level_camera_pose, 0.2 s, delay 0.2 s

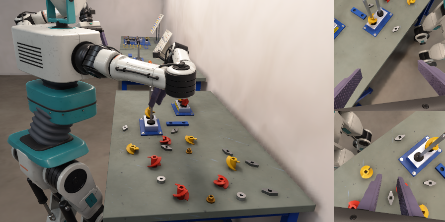R -31 412 1134, -33 91 27, 65 1 76, 35. L -367 280 1526, 33 91 -27, -62 0 -78, 128. Base. Camera 629, 2 37 93, 100 -5 0
R492603533467591527565501576035 L408570632533591473438500422128 B500500500

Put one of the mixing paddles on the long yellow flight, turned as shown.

R494607536476590536584500555035
